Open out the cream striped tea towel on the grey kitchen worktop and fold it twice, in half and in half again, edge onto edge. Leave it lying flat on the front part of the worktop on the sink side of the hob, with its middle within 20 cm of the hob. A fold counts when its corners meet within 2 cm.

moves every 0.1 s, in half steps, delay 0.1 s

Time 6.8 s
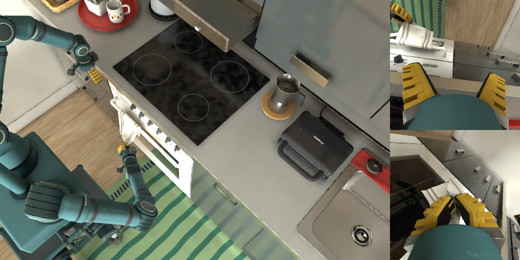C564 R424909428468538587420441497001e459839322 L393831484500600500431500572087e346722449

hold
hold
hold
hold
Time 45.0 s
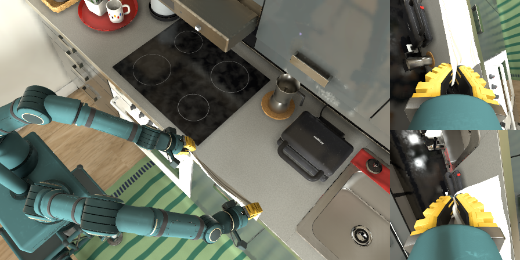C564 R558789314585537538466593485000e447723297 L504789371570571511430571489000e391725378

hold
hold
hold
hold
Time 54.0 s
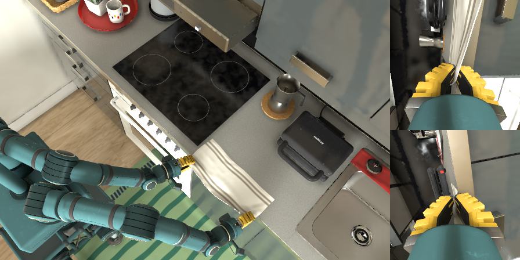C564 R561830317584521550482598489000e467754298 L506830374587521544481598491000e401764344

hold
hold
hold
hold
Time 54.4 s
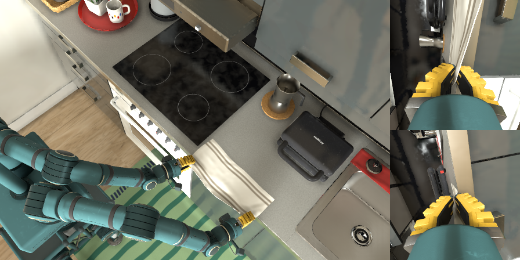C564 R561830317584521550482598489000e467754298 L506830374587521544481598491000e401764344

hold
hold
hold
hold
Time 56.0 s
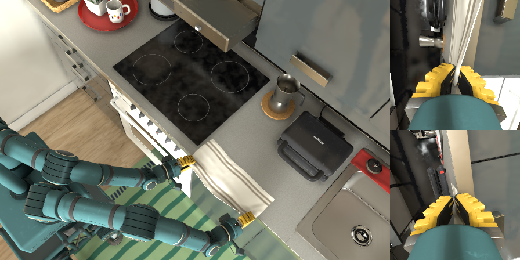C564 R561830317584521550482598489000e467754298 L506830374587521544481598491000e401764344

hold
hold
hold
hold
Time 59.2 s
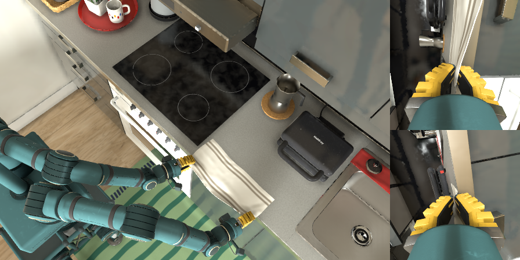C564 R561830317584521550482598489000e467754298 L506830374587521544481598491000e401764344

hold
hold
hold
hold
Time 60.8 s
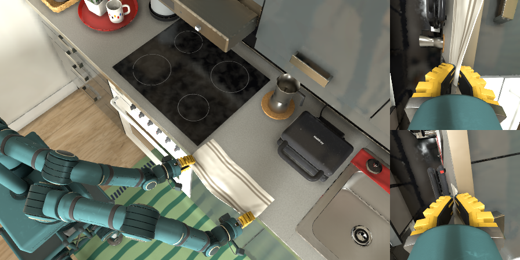C564 R561830317584521550482598489000e467754298 L506830374587521544481598491000e401764344

hold
hold
hold
hold
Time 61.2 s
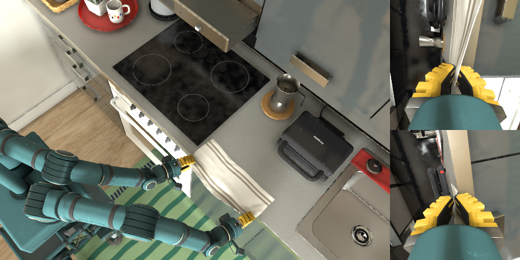C564 R561830317584521550482598489000e467754298 L506830374587521544481598491000e401764344

hold
hold
hold
hold
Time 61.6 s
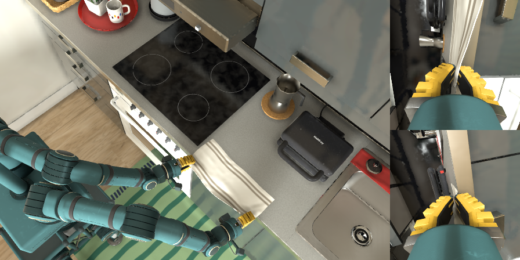C564 R561830317584521550482598489000e467754298 L506830374587521544481598491000e401764344

hold
hold
hold
hold
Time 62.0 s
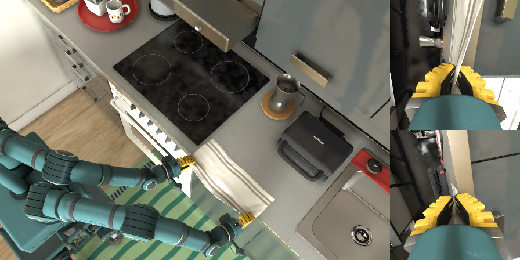C564 R561830317584521550482598489000e467754298 L506830374587521544481598491000e401764344

hold
hold
hold
hold
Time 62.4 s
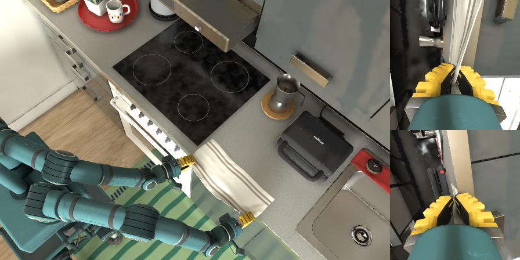C564 R561830317584521550482598489000e467754298 L506830374587521544481598491000e401764344

hold
hold
hold
hold
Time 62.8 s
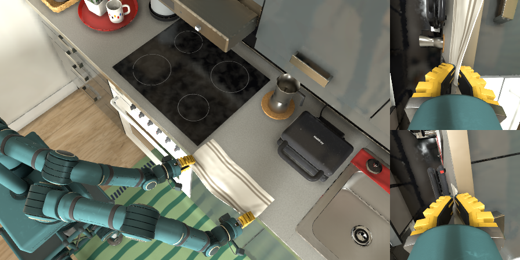C564 R561830317584521550482598489000e467754298 L506830374587521544481598491000e401764344

hold
hold
hold
hold
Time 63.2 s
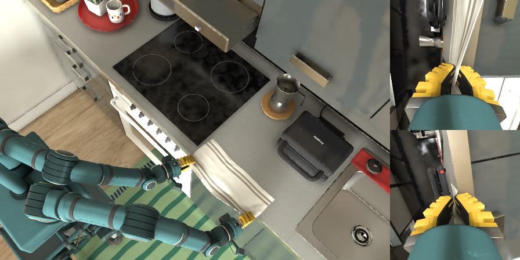C564 R561830317584521550482598489000e467754298 L506830374587521544481598491000e401764344

hold
hold
hold
hold
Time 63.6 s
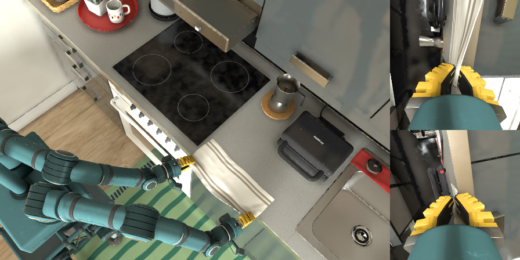C564 R561830317584521550482598489000e467754298 L506830374587521544481598491000e401764344

hold
hold
hold
hold
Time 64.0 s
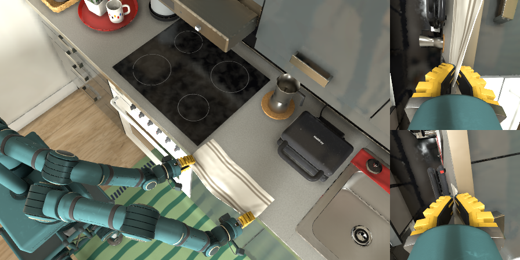C564 R561830317584521550482598489000e467754298 L506830374587521544481598491000e401764344

hold
hold
hold
hold
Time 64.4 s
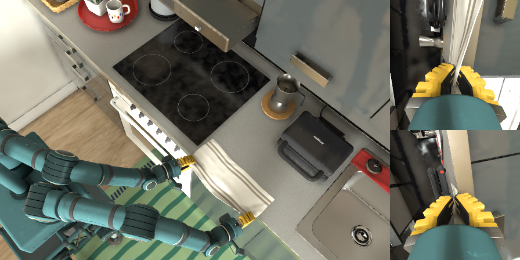C564 R561830317584521550482598489000e467754298 L506830374587521544481598491000e401764344

hold
hold
R491490491497502505500 L491490491498502504500
R481478481494504511500 L481478481495504509500
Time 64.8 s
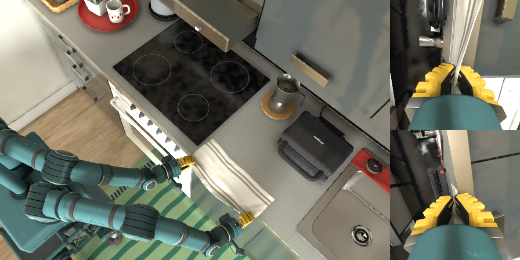C564 R561830317584521550482598489000e467754298 L506830374587521544481598491000e401764344

R465458468491508516500 L466458466491506516500
R453446457489510521500 L455446457489508524500
R449440452488512526500 L455438457488512526500
R452442454488512526500 L463442464489514524500
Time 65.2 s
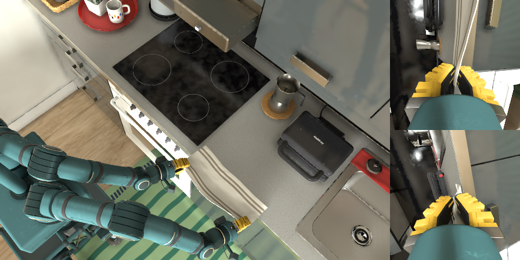C564 R553821309583534543470594484000e461741297 L499821367586535538468594486000e395751343

R476454478491512520500 L488454489491514520500
R503472504493512512500 L518472517495512513500
R534492534496512507500 L551490548498512508500
R553500549498510504500 L570500565500510504500
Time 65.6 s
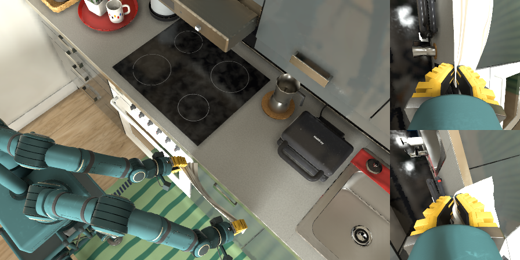C564 R550813306582546534457589482000e453729298 L498813366584546528456589485000e390738347

R561504560500510500500 L576504575500510500500
R561506560501510498500 L575508572501510498500
R554510556501508498500 L567510566500508496500
R551512553501506498500 L562512558500506496500
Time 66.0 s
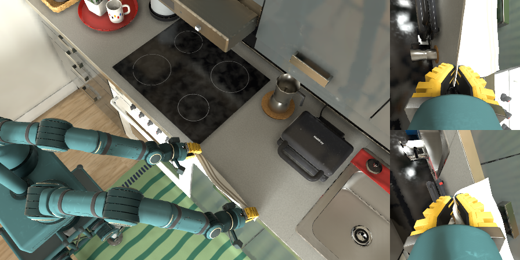C564 R562814318584547528456588485000e458733304 L513814380585547523455588488000e400743362

R551514548500504496500 L557514554501504494500
R551516545501502494500 L553516549501504494500
R549516544501502494500 L551516548502504492500
R546516545502504496500e527544542 L551516548502504492500
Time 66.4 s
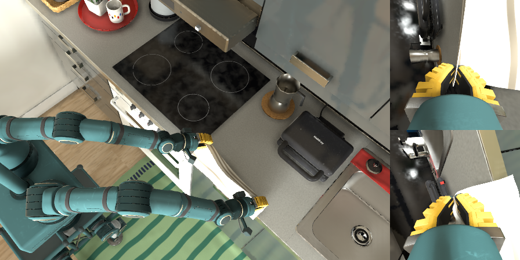C564 R572817328586544526458590487000e464741311 L524817391588543521458590490000e407753374

R546516545502504496500 L550518547502502492500
R542516541500502496500 L545516543502502492500
R532512529500502496500 L535510532501502494500
R520508522 L523508521
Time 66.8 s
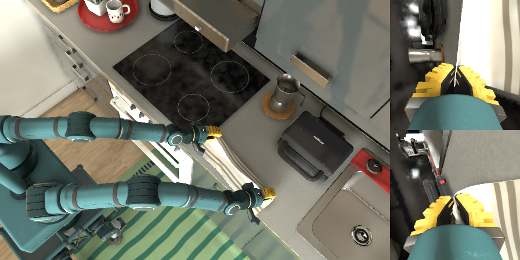C564 R581821337587542525460591488000e469750319 L534820401590539520462592492000e412767382

R510502510 L511504508
L504500500
hold
hold
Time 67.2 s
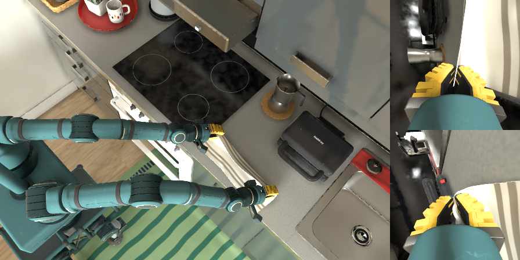C564 R583821339588541525461591489000e471754321 L536821402590538519463592492000e413773383

R500500500
hold
hold
hold
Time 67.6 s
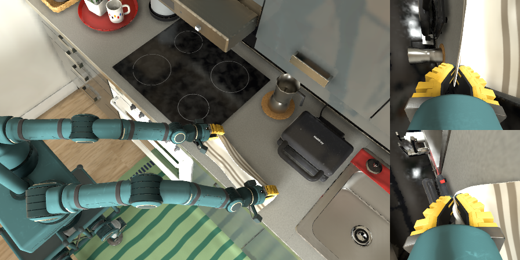C564 R583821339588541525461591489000e471754321 L536821402590538519463593492000e413773383

hold
hold
hold
hold
hold
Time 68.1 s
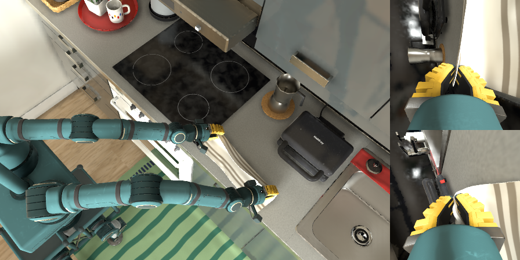C564 R583821339588541525461591489000e471754321 L536821402590538519463593492000e413773383

hold
hold
hold
hold
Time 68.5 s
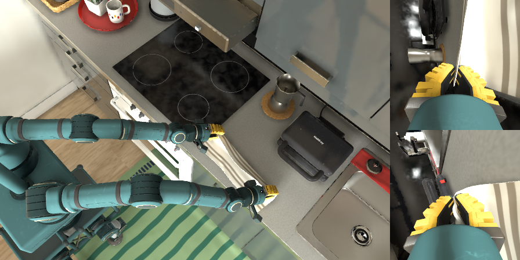C564 R583821339588541525461591489000e471754321 L536821402590538519463593492000e413773383

hold
hold
hold
hold
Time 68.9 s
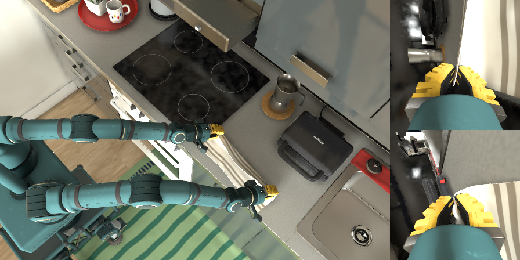C564 R583821339588541525461591489000e471754321 L536821402590538519463593492000e413773383

hold
hold
hold
hold
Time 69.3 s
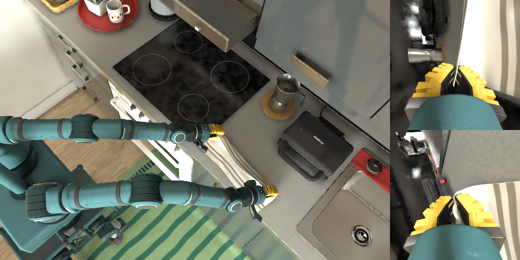C564 R583821339588541525461591489000e471754321 L536821402590538519463593492000e413773383

hold
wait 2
R493500496501496498500 L493500496500498500500
R485498490502490496500 L483500489500496500500
R473496479502482496500 L471500478500492500500
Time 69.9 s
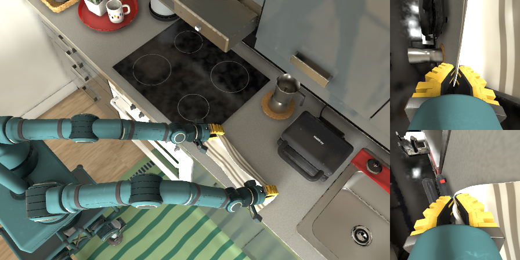C564 R583821339588541526461591488000e471753320 L536821402590538520463593492000e413772383

R464498474502476496500 L462502470500488500500e486460445
R462506470502474496500 L459508467500484500500e484472428
R462514468501476498500 L461512468500482500500e483486423
R464518469500478500500 L463518471500482500500e484498428
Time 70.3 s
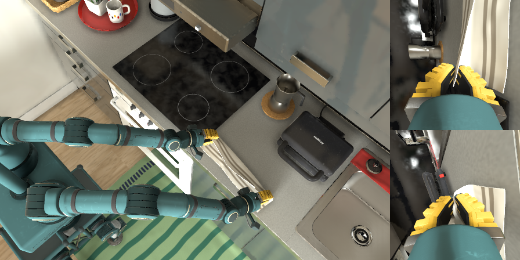C564 R576821334584538538466593484000e469751311 L529821397589538526464593489000e411765374

R467518473500480500500 L467518473500484500500e484506432
R476514478500484500500 L475514480500488500500e487506452
R485512485502488501500 L483510486500492500500e494506469
R493506492 Le496500486
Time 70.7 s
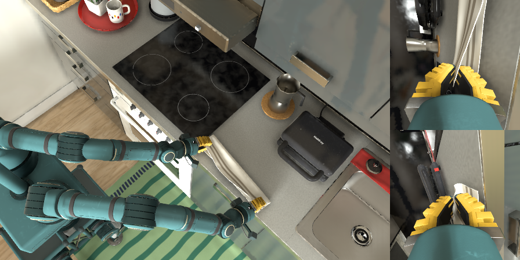C564 R570824328578538549468593480000e468751304 L522825391586538535465593485000e408765361

L497502496500498500500
hold
hold
hold
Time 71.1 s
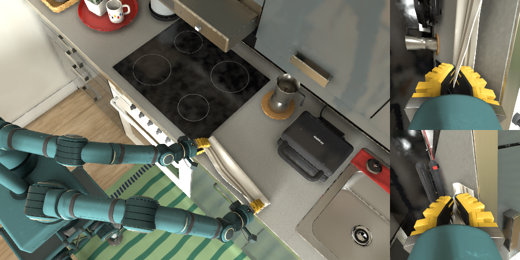C564 R569825327577537552469593479000e468751303 L521825390585538537466593484000e408765359

hold
hold
hold
hold
hold
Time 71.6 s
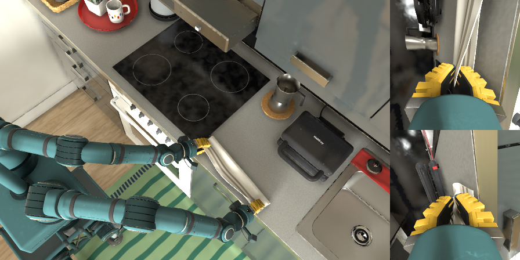C564 R569825327577537552469593479000e468752303 L521825390585538537466593484000e408765359

hold
hold
hold
hold
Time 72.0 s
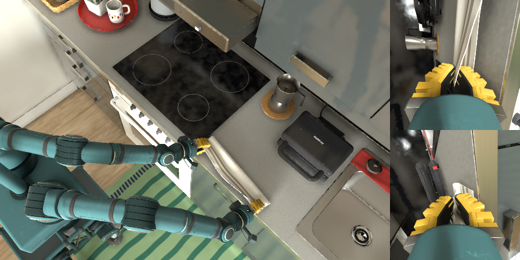C564 R569825327577537552469593479000e468752303 L521825390585538537466593484000e408765359

hold
hold
hold
hold
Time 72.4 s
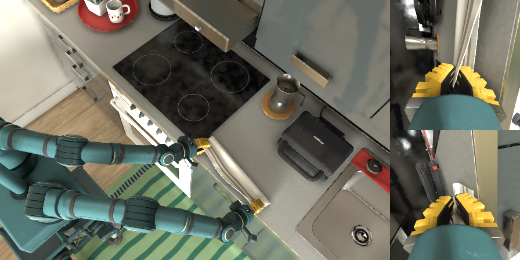C564 R569825327577537552469593479000e468752303 L521825390585538537466593484000e408765359

hold
hold
hold
hold
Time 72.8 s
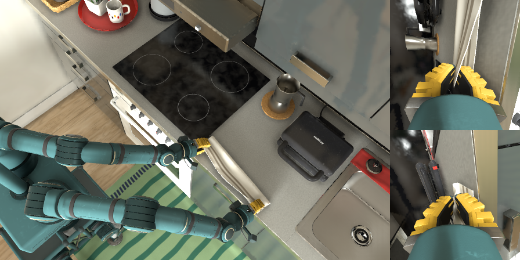C564 R569825327577537552469593479000e468752303 L521825390585538537466593484000e408765359

hold
hold
hold
hold
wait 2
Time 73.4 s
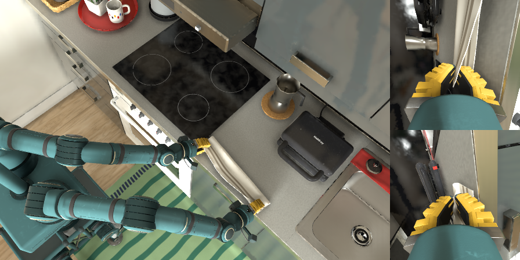C564 R569825327577537552469593479000e468752303 L521825390585538537466593484000e408765359

hold
hold
hold
hold
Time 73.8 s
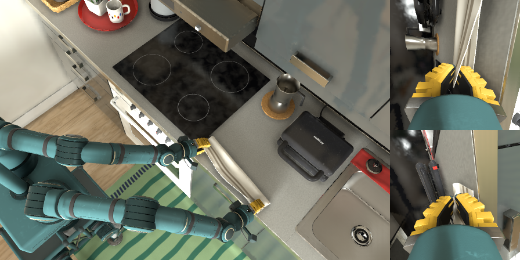C564 R569825327577537552469593479000e468752303 L521825390585538537466593484000e408765359

hold
hold
hold
hold
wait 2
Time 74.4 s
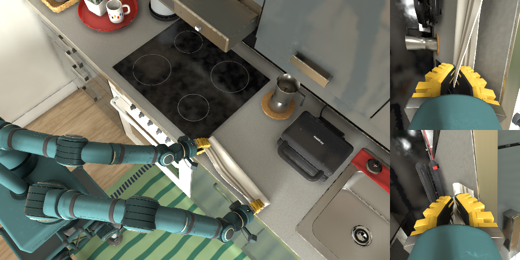C564 R569825327577537552469593479000e468752303 L521825390585538537466593484000e408765359

hold
hold
hold
hold
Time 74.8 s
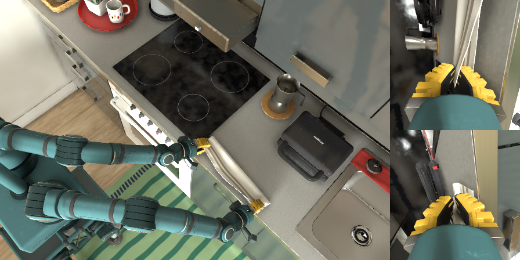C564 R569825327577537552469593479000e468752303 L521825390585538537466593484000e408765359

hold
hold
hold
hold
hold
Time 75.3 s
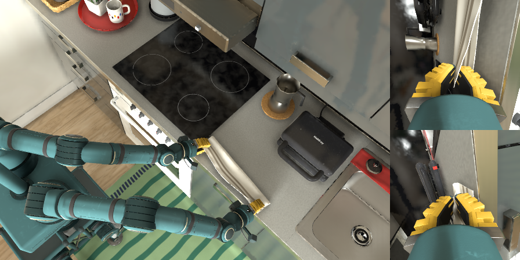C564 R569825327577537552469593479000e468752303 L521825390585538537466593484000e408765359

hold
hold
hold
hold
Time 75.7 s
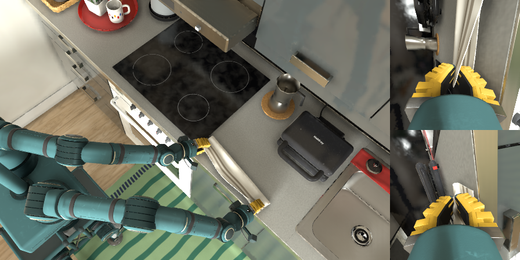C564 R569825327577537552469593479000e468752303 L521825390585538537466593484000e408765359

hold
hold
hold
hold
hold
